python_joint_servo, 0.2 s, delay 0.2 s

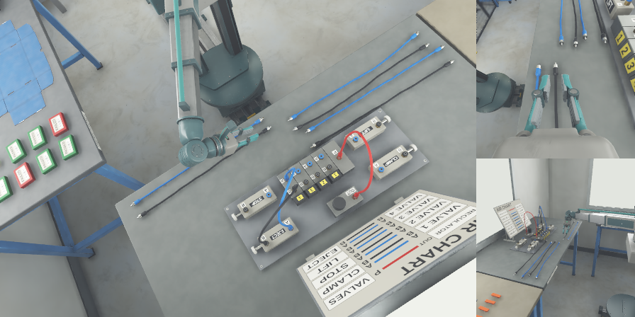R joints 27 83 149 149 49 -110 67, 715 -150 54, -4 82 -57, 100 5 0, 21. Torso joints 630. Base. Camera 1158 -243 1066, -36 1 -93, 51 84 -19
arm.servo_j([0.463, 1.457, 0.149, 0.149, 0.863, -1.913, 1.168])
arm.gripper.move(0.021)
torso.move(0.630)
base.move(0.000, 0.000, 0.000)

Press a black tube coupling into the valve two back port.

arm.servo_j([0.453, 1.453, 0.147, 0.147, 0.861, -1.901, 1.166])
